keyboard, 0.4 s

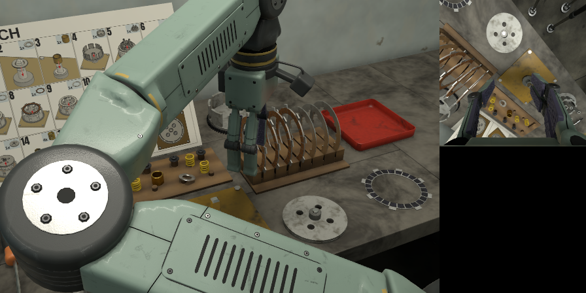R 39 399 567, 0 100 1, -39 1 -92, 70. Base. Camera 538, -1 57 82, 100 3 0

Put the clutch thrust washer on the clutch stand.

> a21 f5 w14 q12 x9
